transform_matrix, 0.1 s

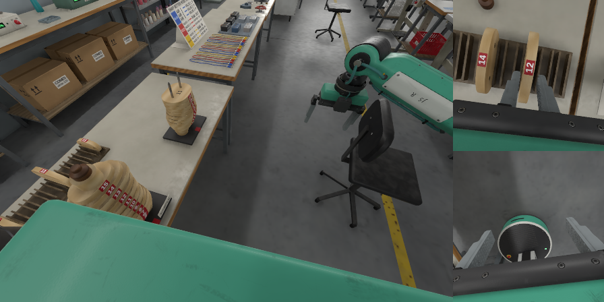R 611 -209 1054, 0 0 -100, -9 -100 0, 110. L 33 850 912, -2 -42 -91, -100 7 0, 26. Base. Camera 126 19 1456, 59 13 -80, 22 -98 0
right matrix: 0.996 -0.085 -0.003 0.611 -0.085 -0.996 0.004 -0.209 -0.003 -0.004 -1.000 1.054; gripper: 0.110
left matrix: -0.061 -0.998 -0.025 0.033 -0.904 0.066 -0.422 0.850 0.423 -0.003 -0.906 0.912; gripper: 0.026
base: 0.000 0.000 0.000

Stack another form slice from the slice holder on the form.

right matrix: 0.996 -0.085 -0.003 0.611 -0.085 -0.996 0.005 -0.209 -0.003 -0.005 -1.000 1.054
left matrix: -0.065 -0.998 -0.027 0.033 -0.904 0.070 -0.422 0.850 0.423 -0.003 -0.906 0.908
